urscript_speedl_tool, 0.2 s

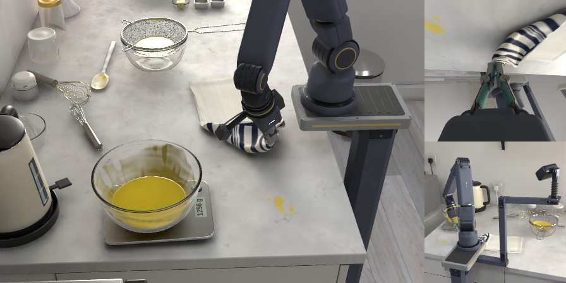R 131 780 1022, 25 89 39, -53 -21 82, 3. Camera 879, 0 62 79, 100 0 0

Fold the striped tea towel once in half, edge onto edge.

speedl(in_tool([0.080, -0.091, 0.085, -0.23, 0.01, -0.37]), a=5)
rq_move(254)
